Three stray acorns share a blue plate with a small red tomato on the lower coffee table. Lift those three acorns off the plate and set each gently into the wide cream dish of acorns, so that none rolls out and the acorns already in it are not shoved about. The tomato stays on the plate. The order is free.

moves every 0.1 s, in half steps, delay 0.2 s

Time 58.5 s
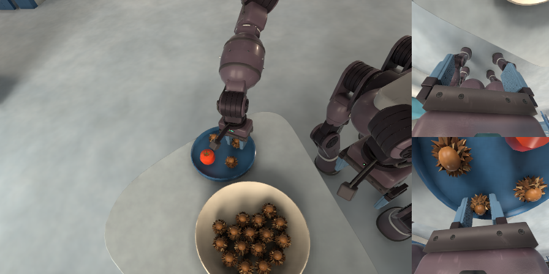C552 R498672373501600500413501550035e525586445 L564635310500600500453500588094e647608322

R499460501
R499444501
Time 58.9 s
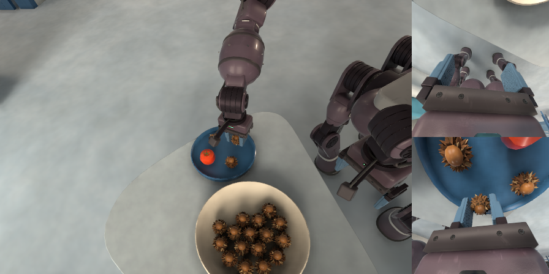C552 R497665373501600500413500550035e523583448 L564635310500600500453500588094e647608322

R501468501
R500486500
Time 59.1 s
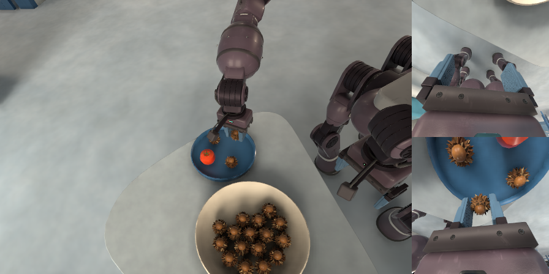C552 R497659373501600500413501550035e522581449 L564635310500600500453500588094e647608322

hold
hold
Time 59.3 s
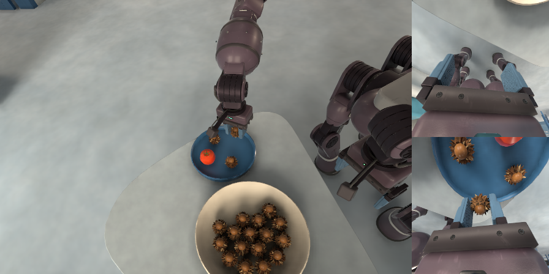C552 R497657373501600500413501550035e522581450 L564635310500600500453500588094e647608322

hold
R498494485500488500500
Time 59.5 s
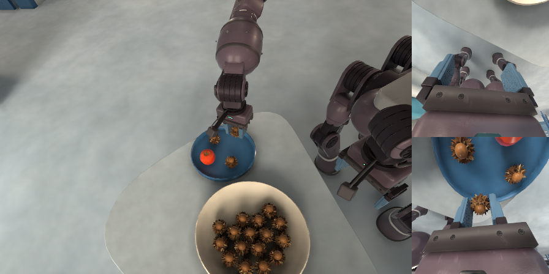C552 R497658373501600500413501550035e522581450 L564635310500600500453500588094e647608322

R496490469500476500500
R494486445500468500500e470498459
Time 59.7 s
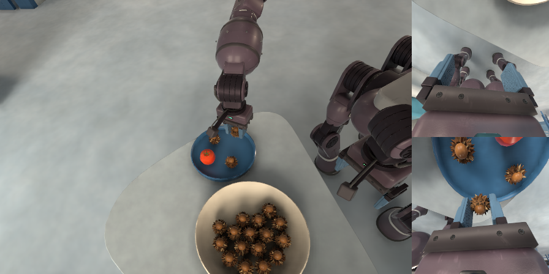C552 R497657372501600500412501548035e521581449 L564635310500600500453500588094e647608322

R494488429500468500500e468502443
R490488411500468500500
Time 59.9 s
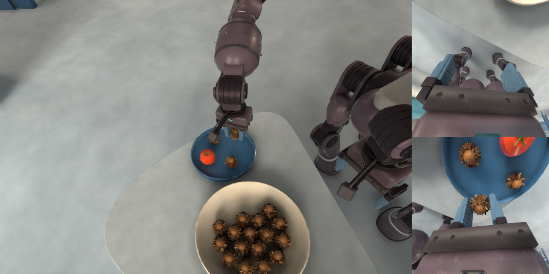C552 R497656367501600500407501537035e518581446 L564635310500600500453500588094e647608322

R489494403500470500500
R489498397499468501500
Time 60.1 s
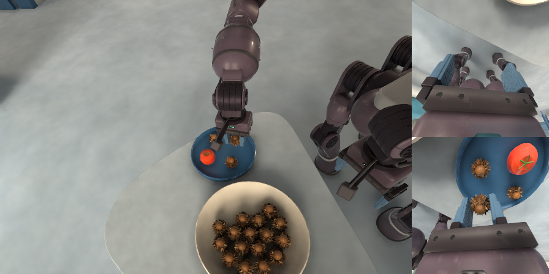C552 R496655358501600500404501527035e515581438 L564635310500600500453500588094e647607322

R490500396499468501500
R489498397500468500500
